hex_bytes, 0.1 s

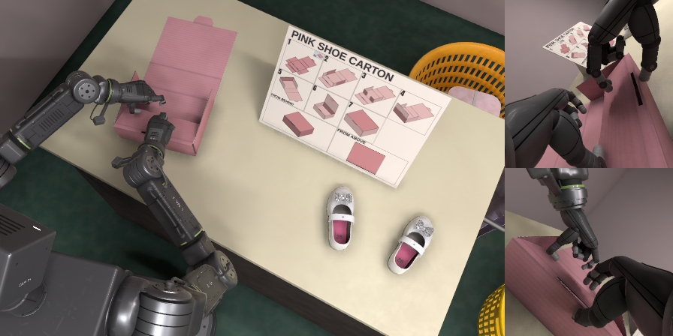R -242 1201 562, 5 93 37, 13 -38 92, 38, tips 13 14 104, 20 64 105, 5 64 105, -8 34 55, -18 33 50. L -276 1218 641, 26 96 5, -94 26 -21, 35, tips 12 -6 94, 13 -72 95, 5 -37 62, -8 -34 56, -18 -33 50. Base. Camera 1281, 0 93 36, 100 0 0

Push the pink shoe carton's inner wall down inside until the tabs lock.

8008008008008008008A78008008008008008008008008008008008008008008008008008008008008008C7800800800800800800800800800800800800800800800800800800
